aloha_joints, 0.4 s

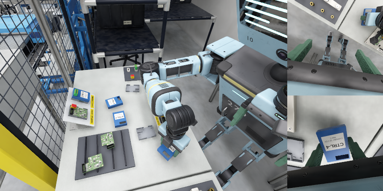R joints 109 26 -79 110 -97 99 69, 449 -74 40, 0 0 -100, -24 97 0, 59. L joints 143 27 -69 111 123 -110 94, 354 93 297, 0 0 -100, 0 -100 0, 110. Torso joints 379. Base. Camera 699 112 624, -37 -61 -70, -87 49 3
[2.494, 0.466, -1.200, 1.930, 2.149, -1.920, 1.640, 1.00, 1.900, 0.455, -1.370, 1.916, -1.686, 1.735, 1.197, 0.53, 0.379, 0.000, 0.000, 0.000]

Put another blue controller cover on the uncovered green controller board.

[2.497, 0.465, -1.199, 1.927, 2.150, -1.922, 1.640, 1.00, 1.987, 0.703, -1.368, 2.201, -1.542, 1.726, 1.523, 0.44, 0.377, 0.000, 0.000, 0.000]
